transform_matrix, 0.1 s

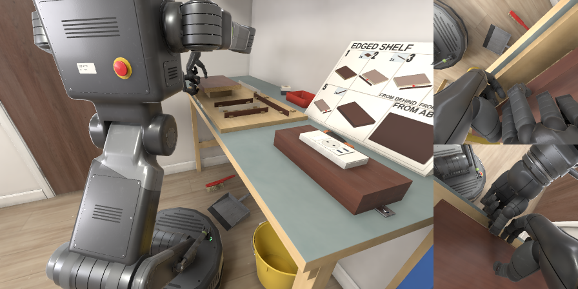R 519 -58 947, 23 -40 -89, -43 77 -46, 43, tips 15 18 124, 24 76 125, 6 76 126, -10 41 66, -22 39 60. L 477 -65 918, 41 -88 -24, 10 -22 97, 12, tips 17 -28 107, 17 -66 108, 7 -43 74, -10 -40 66, -22 -39 60. Base. Camera -513 -380 1147, 85 20 -49, 22 -98 -3
right matrix: -0.872 -0.433 0.229 0.519 -0.490 0.774 -0.402 -0.058 -0.003 -0.462 -0.887 0.947; gripper: 0.043; thumb: 0.015 0.018 0.124; index: 0.024 0.076 0.125; middle: 0.006 0.076 0.126; ring: -0.010 0.041 0.066; little: -0.022 0.039 0.060
left matrix: 0.907 0.103 0.408 0.477 0.420 -0.218 -0.881 -0.065 -0.001 0.970 -0.241 0.918; gripper: 0.012; thumb: 0.017 -0.028 0.107; index: 0.017 -0.066 0.108; middle: 0.007 -0.043 0.074; ring: -0.010 -0.040 0.066; little: -0.022 -0.039 0.060
base: 0.000 0.000 0.000

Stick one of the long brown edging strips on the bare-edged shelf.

right matrix: -0.873 -0.430 0.230 0.520 -0.487 0.773 -0.407 -0.059 -0.003 -0.467 -0.884 0.947; gripper: 0.040; index: 0.023 0.073 0.125; middle: 0.006 0.073 0.124; little: -0.021 0.040 0.060
left matrix: 0.907 0.103 0.408 0.472 0.420 -0.219 -0.880 -0.062 -0.001 0.970 -0.242 0.919; thumb: 0.017 -0.027 0.107; middle: 0.007 -0.043 0.073; ring: -0.010 -0.040 0.065
